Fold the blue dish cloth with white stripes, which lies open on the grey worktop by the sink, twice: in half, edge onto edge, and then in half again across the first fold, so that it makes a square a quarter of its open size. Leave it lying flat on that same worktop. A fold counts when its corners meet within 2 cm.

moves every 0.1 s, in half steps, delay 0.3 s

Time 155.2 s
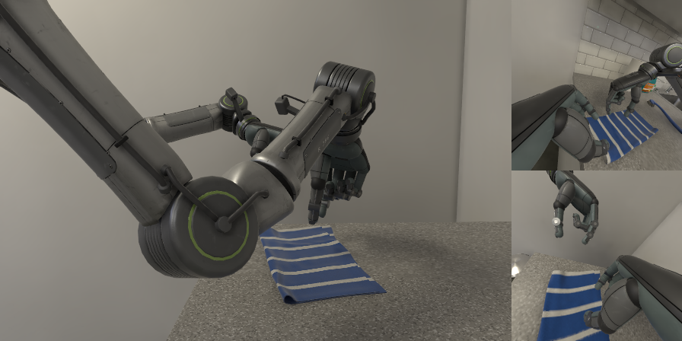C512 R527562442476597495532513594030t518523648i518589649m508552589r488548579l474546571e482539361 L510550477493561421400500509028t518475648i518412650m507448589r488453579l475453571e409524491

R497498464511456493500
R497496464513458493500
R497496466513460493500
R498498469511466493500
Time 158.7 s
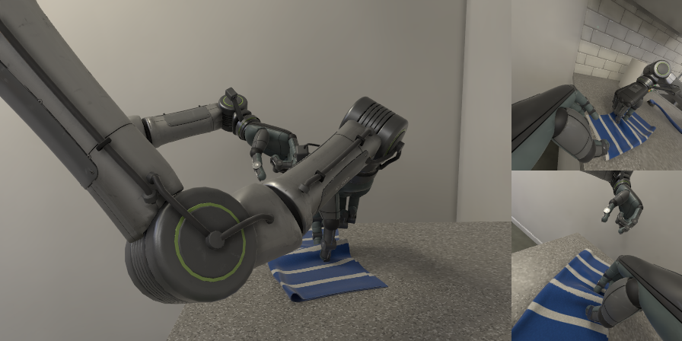C512 R526574431488599498487500599012t518535649i518578650m508552589r488548579l474546571e481540350 L509550477493561421400500509028t518475648i518412650m507448589r488453579l475453571e409524492

Rt499507499i500494500
Rt500507499i501494500
Rt500506500i501493500
Rt500504500i501493500
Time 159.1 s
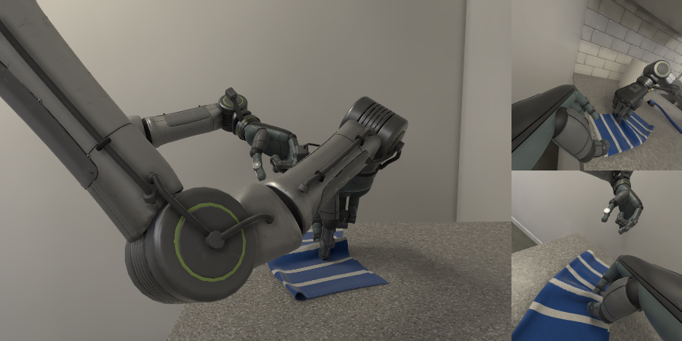C512 R526574431488599498487500599002t518541649i519570650m508552589r488548579l474546571e481540350 L509550477493561421400500509028t518475648i518412650m507448589r488453579l475453571e409524492

Rt500505500i501493499
Rt500506499i501492498
Rt500505499i501496499
Rt500511496i502487496m500500498r500500499l501500499
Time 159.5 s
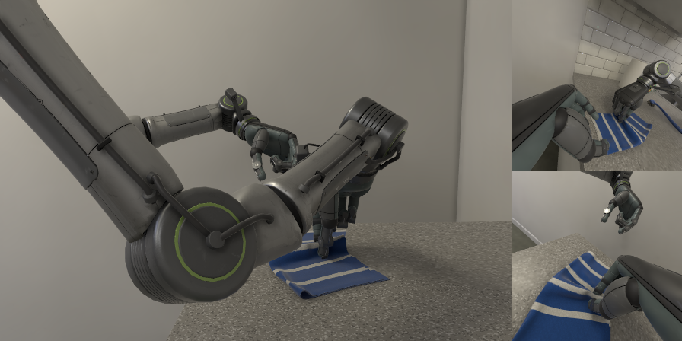C512 R526574431488599498487500599000t518546649i519565650m508552589r488548579l474546571e481540350 L509550477493561421400500509028t518475648i518412650m507448589r488453579l475453571e409524492

Rt502520493i504477492m500500496r500500496l501500497
Rt502527489i505470488
Rm500500496r500500496l501501497
Rt502529489m500500496r500500497l501501497
Rm500500496r500500497l501501497
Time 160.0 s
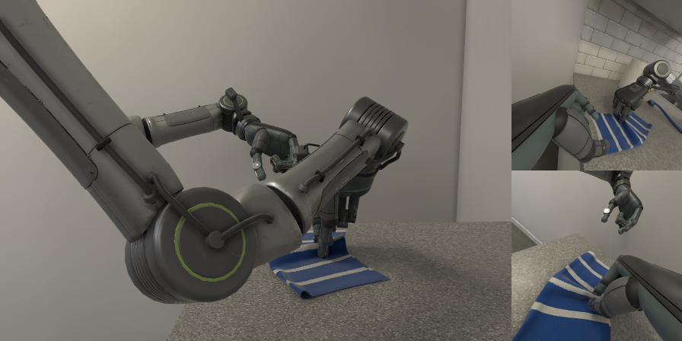C512 R526574431488599498487500599000t519546649i520563650m508552585r488548575l475546569e481540350 L509550477493561421400500509028t518475648i518412650m507448589r488453579l475453571e409524492

Rt502529488m500500496r500501497l500501497
Rm500500496r500501497l500500497
Rm500500496r500501497l500501497
Rm500501497r500501497l500501497
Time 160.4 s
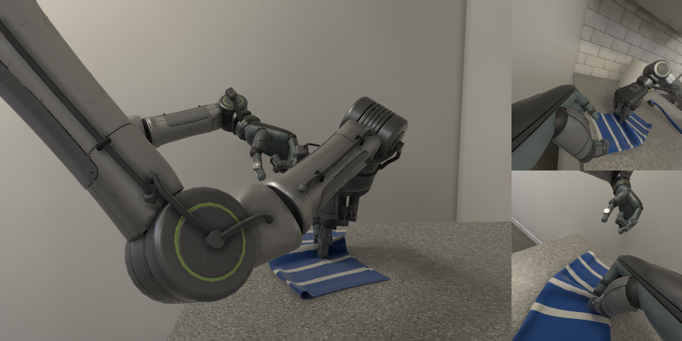C512 R526574431488599498487500599000t518546649i520563650m508552580r488548572l475548565e481540350 L509550477493561421400500509028t518475648i518412650m507448589r488453579l475453571e409524492

Rm500501498
Rm500502498r500501498l500501499
R498500499500502500500r499502499l500501499
R498496499500506500500
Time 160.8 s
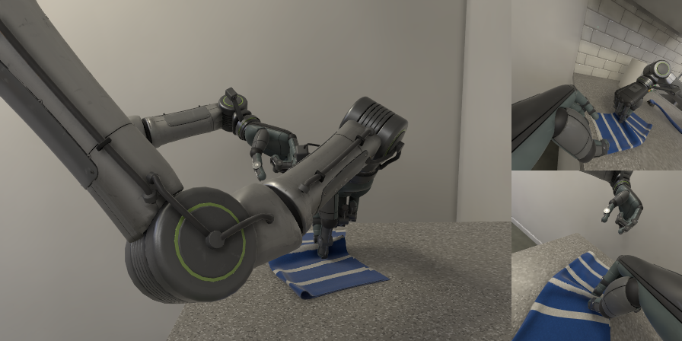C512 R526574431488599498487500599000t518546649i520563650m508553575r488549567l474549561e481540350 L509550477493561421400500509028t518475648i518412650m507448589r488453579l475453571e409524492

R496494501500514500500
R494494502500524500500r500501499
R491494504500530500500
R491496504500534500500
R489496507499536498500
